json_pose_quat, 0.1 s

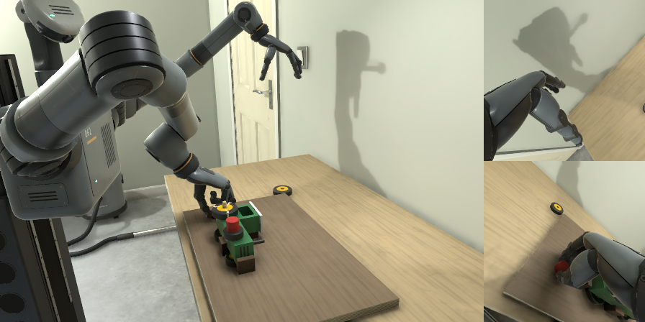R 391 -32 36, 0 0 -100, 98 22 0, 16, tips 16 31 123, 25 65 125, 6 62 123, -14 42 57. L 626 324 330, 0 0 -100, -100 0 0, 96, tips 17 13 122, 29 -106 123, 6 -107 125, -18 -107 121. Camera 427 -826 428, 5 95 -32, 100 -7 -5
{"right": {"position": [0.391, -0.032, 0.036], "rotation": [0.002, 0.626, 0.780, 0.001], "gripper": 0.016, "thumb": [0.016, 0.031, 0.123], "index": [0.025, 0.065, 0.125], "middle": [0.006, 0.062, 0.123], "ring": [-0.014, 0.042, 0.057]}, "left": {"position": [0.626, 0.324, 0.330], "rotation": [0.001, -0.707, 0.707, 0.002], "gripper": 0.096, "thumb": [0.017, 0.013, 0.122], "index": [0.029, -0.106, 0.123], "middle": [0.006, -0.107, 0.125], "ring": [-0.018, -0.107, 0.121]}}

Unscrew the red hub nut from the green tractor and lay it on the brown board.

{"right": {"position": [0.390, -0.032, 0.035], "rotation": [0.000, 0.627, 0.779, -0.002], "gripper": 0.001, "thumb": [0.016, 0.034, 0.122], "index": [0.025, 0.062, 0.124], "middle": [0.006, 0.060, 0.123], "ring": [-0.013, 0.042, 0.057]}}
